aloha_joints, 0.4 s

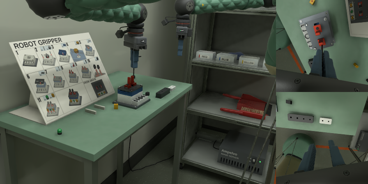R joints 83 37 -95 115 -100 84 36, 666 -54 991, 0 0 -100, 68 -73 0, 30. L joints 75 51 -89 116 76 -84 149, 677 203 958, 0 0 -100, 99 -11 0, 3. Torso joints 776. Base. Camera -242 906 1224, 74 -59 -32, -61 -79 4
[1.306, 0.888, -1.554, 2.020, 1.331, -1.472, 2.600, 0.03, 1.447, 0.637, -1.664, 2.001, -1.745, 1.458, 0.632, 0.27, 0.776, 0.000, 0.000, 0.000]

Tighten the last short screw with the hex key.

[1.305, 0.885, -1.574, 2.015, 1.322, -1.454, 2.601, 0.00, 1.447, 0.637, -1.665, 2.001, -1.745, 1.457, 0.632, 0.27, 0.777, 0.000, 0.000, 0.000]
